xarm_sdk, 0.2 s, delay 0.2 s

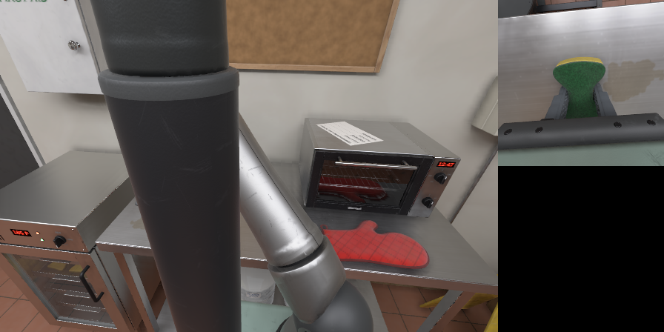R 381 459 21, 0 1 -100, -1 100 1, 36. Base. Camera -160 108 579, 86 10 -51, 12 -99 1
arm.set_servo_cartesian([381.5, 458.8, 20.6, 179.5, -0.1, -179.5])
arm.set_gripper_position(278)
base.move(0.0, 0.0, 0.0)

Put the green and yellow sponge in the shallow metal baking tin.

arm.set_servo_cartesian([382.1, 456.4, 60.6, 179.9, -0.2, -179.6])
arm.set_gripper_position(261)
base.move(0.0, -0.1, 0.0)
